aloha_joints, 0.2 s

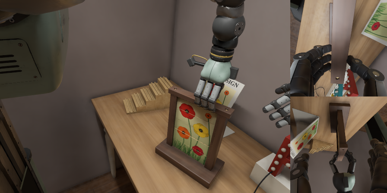R joints 104 13 -142 54 -33 76 -63, 626 -114 1130, -38 48 -79, -78 -62 0, 126, tips 0 -75 145, 23 74 147, 0 74 147, -23 74 147. L joints 101 9 -113 91 -68 11 23, 513 13 1068, -2 0 -100, 86 51 -1, 28, tips 0 25 144, 23 -22 146, 0 -21 146, -23 -21 146. Torso joints 905. Base. Camera 173 -411 1399, 24 82 -53, 96 -28 0
[1.767, 0.158, -1.977, 1.595, -1.195, 0.197, 0.393, 0.23, 0.000, 0.025, 0.144, 0.023, -0.022, 0.146, 0.000, -0.021, 0.146, -0.023, -0.021, 0.146, 1.816, 0.226, -2.486, 0.934, -0.578, 1.319, -1.092, 1.00, 0.000, -0.075, 0.145, 0.023, 0.074, 0.147, 0.000, 0.074, 0.147, -0.023, 0.074, 0.147, 0.905, 0.000, 0.000, 0.000]

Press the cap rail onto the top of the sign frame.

[1.755, 0.153, -1.985, 1.579, -1.189, 0.198, 0.383, 0.11, 0.000, 0.006, 0.138, 0.023, -0.013, 0.144, 0.000, -0.011, 0.143, -0.023, -0.008, 0.142, 1.813, 0.222, -2.489, 0.924, -0.576, 1.325, -1.091, 1.00, 0.000, -0.075, 0.145, 0.023, 0.074, 0.147, 0.000, 0.074, 0.147, -0.023, 0.074, 0.147, 0.905, 0.000, 0.000, 0.000]
